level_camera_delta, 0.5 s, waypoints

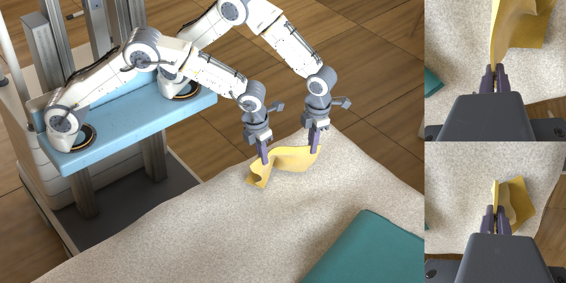R 101 1179 1177, 15 99 5, -55 4 84, 3. L 244 1178 1217, -2 100 0, -34 -1 94, 3. Camera 1322, -3 68 73, 100 4 0

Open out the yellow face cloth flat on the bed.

R522579414500500500497 L524579416500500499497
